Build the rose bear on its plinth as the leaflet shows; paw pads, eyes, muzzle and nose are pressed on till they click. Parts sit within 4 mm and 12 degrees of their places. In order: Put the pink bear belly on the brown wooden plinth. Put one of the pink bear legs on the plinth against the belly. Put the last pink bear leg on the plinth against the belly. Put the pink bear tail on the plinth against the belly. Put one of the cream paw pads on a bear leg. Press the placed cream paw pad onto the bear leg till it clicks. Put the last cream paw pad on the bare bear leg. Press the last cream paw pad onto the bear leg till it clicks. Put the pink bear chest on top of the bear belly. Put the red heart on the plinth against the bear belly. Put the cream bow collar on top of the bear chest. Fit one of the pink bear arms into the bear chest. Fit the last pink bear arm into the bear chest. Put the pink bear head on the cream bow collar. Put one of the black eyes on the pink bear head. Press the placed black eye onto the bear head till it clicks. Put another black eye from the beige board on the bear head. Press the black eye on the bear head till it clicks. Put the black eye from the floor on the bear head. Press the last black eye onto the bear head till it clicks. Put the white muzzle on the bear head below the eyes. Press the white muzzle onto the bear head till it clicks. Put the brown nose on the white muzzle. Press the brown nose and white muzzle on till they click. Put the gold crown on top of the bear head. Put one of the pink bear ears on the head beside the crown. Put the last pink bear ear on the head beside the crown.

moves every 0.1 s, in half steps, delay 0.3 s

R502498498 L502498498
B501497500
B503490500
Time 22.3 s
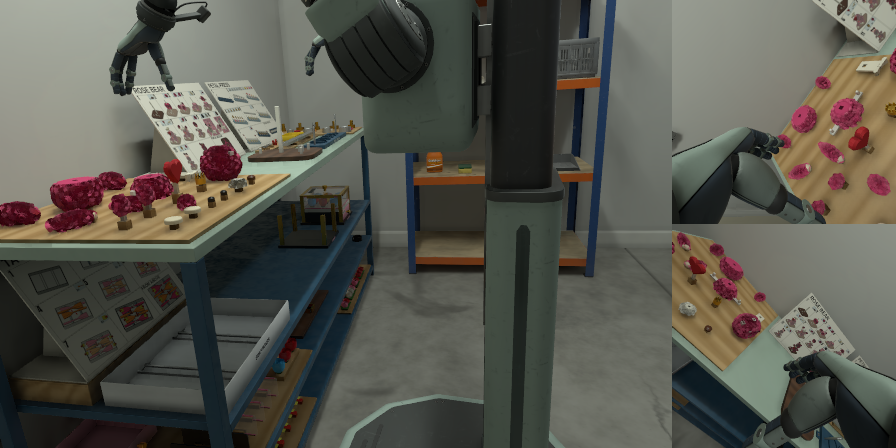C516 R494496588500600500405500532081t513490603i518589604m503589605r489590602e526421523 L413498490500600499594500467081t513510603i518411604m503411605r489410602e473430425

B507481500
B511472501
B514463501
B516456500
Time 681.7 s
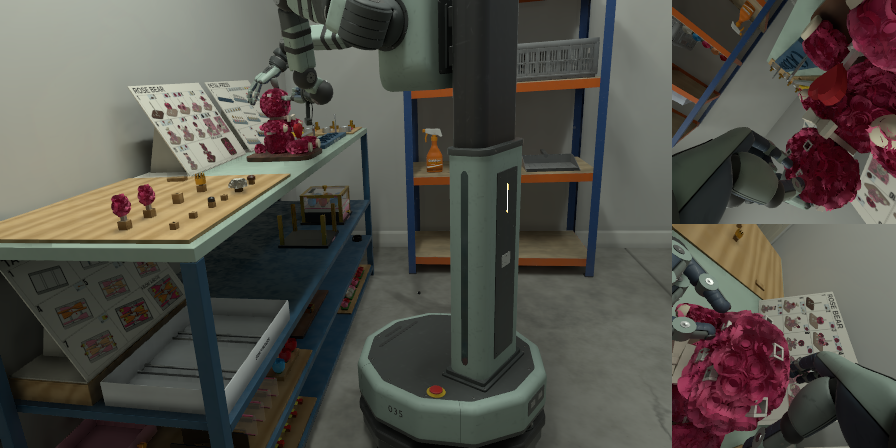C516 R440515686488598517417499444081t512489603i518589604m504589605r489590602e528469656 L460513665410499543457499410007t513475604i513447605m506464562r492466555e475445596

R516498497 L506500499500498500500t500497500i500504500
R519498494 L505498497500496500500t500496500i500505500
R521498493 L505498497500494502500i500505500
R517500494 L505500497t500496500
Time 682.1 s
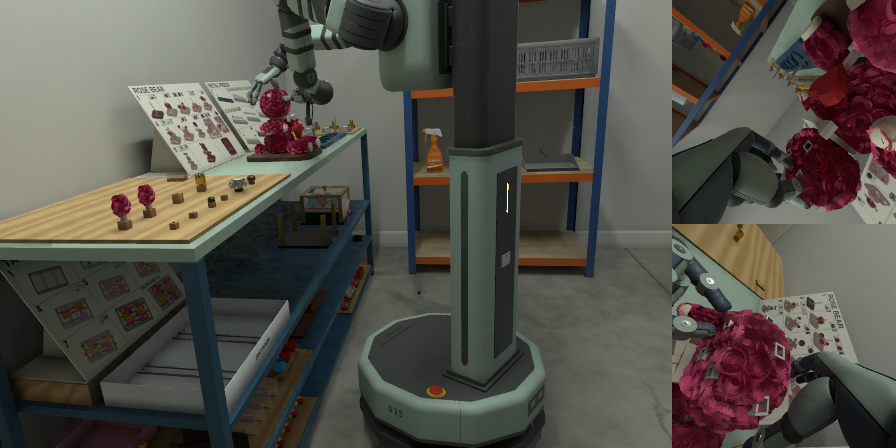C516 R440516686488598517417499444081t512489603i518589604m504589605r489590602e528469656 L460513665410499543457499410007t513475604i513447605m506464562r492466555e475445596

R513498495 L506500499500498500500t500497499i501504499
R511500495 Lt499500500i500501500
R509498496 L502498498502498500500t500501500i500501500
L503498497t500497499i500504498r500500499
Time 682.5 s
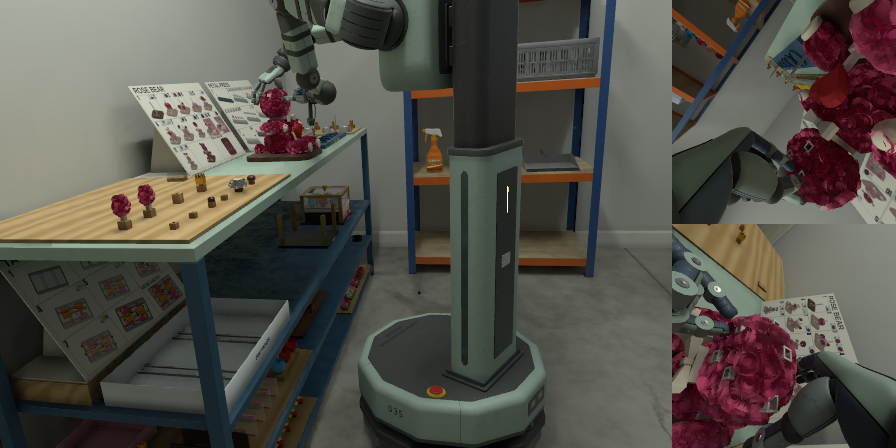C516 R443516685488598517417499444081t512489603i518589604m504589605r489590602e533460662 L461513665408499540460499408000t513470604i513452606m506464562r492466555e473447595

L503500497500500500500t500500501i500499500r500500501
Lt500499500i500501500r500499500
Lt500497499i500503499m500500499r500500499
Ri501499500 Lt500499500i500498500m500500501r500500499
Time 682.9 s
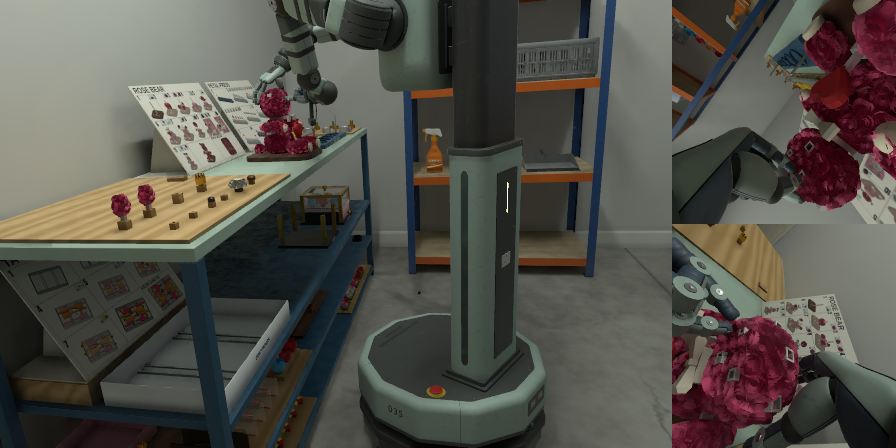C516 R444516685488598517417499444081t512489603i517590604m504589605r489590602e535458664 L461513665408499539461500408000t513469604i514455604m506464562r492466555e472448595

Lt500500501r500501500
Lr500500501
R504500499
hold
hold
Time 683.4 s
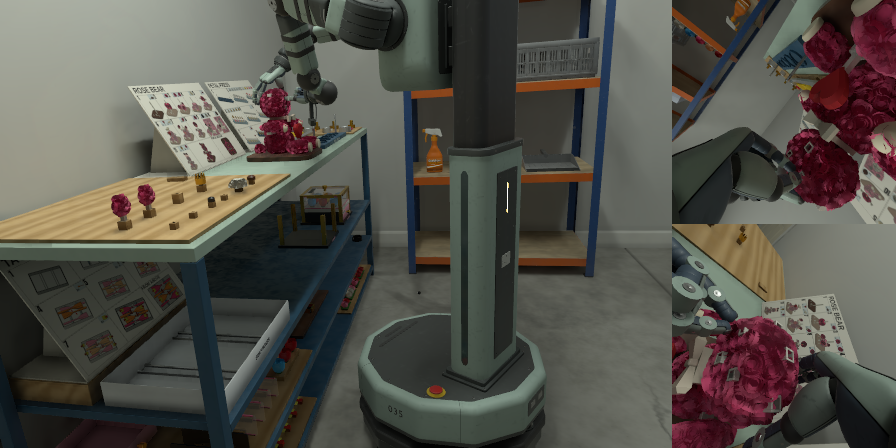C516 R444516685488598517417499444081t512489603i517589604m504589605r489590602e534458664 L461514665408499539461500408000t513468604i514454605m506464562r492466555e472448595

Ri501502499 L502498500
hold
hold
Ri501502499
Ri501503499
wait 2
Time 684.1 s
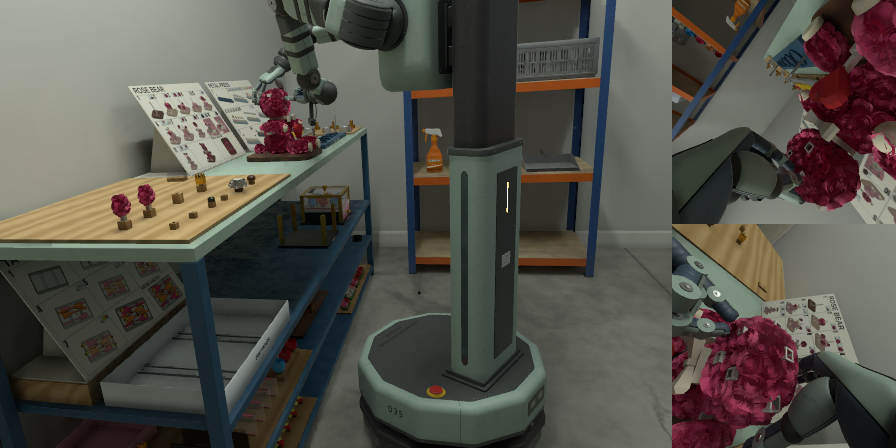C516 R444516685488598517417499444081t512489603i518588605m504589605r489590602e534459663 L461514665408499539461500408000t513469605i514452605m506464563r492466556e472448595

hold
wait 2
Ri500499500
hold
Ri500499500
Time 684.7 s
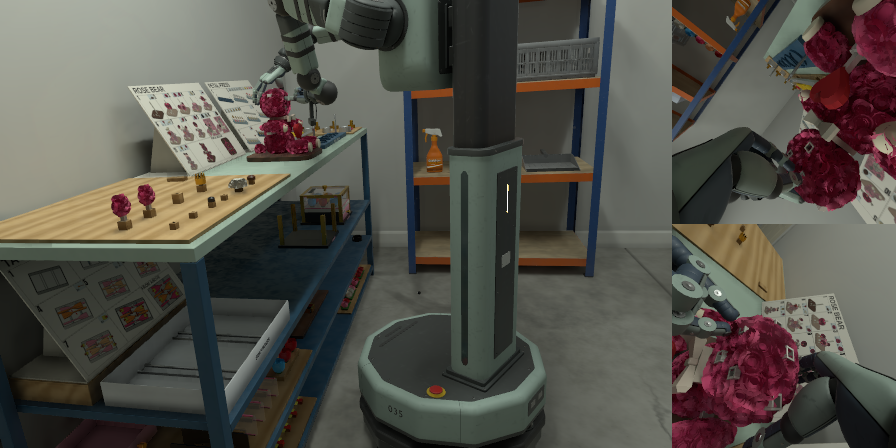C516 R444516685488598517417499444081t512489603i518591604m504589605r489590602e534459663 L461514665408499539461500408000t513469605i514452605m506464563r492466556e472448595

hold
hold
hold
hold
hold
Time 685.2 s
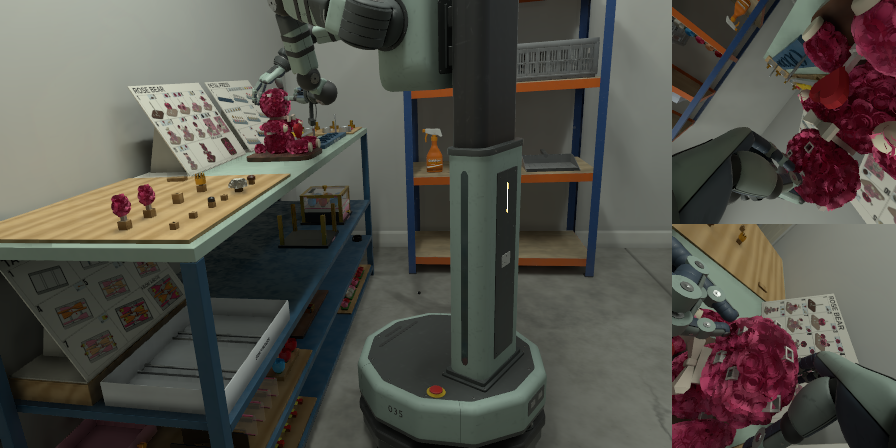C516 R444516685488598517417499445081t512490603i518589604m504589605r489590602e534459663 L461514665408499539461500408000t513469605i514452605m506464563r492466556e472448595

Ri501502499
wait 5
Ri501502498
hold
hold
Ri501503498
Ri501503498
Ri501503498
Ri501503498
Ri501503498
Ri501503498
Ri501503498
Ri501503498
Ri501503498
Ri500503498
Ri500503498
Ri500503498
hold
hold
Ri501504497
Ri501504497
hold
Ri501503498
hold
Ri500502498
